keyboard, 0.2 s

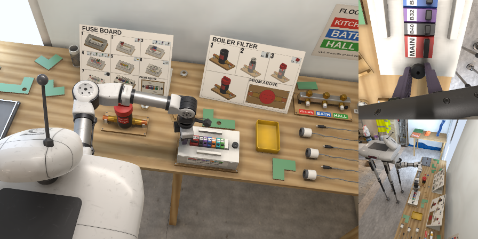R 83 1296 783, 0 100 0, 15 1 -99, 25. Base. Camera 2237, 4 83 56, 100 -5 0

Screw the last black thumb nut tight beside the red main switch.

> z15
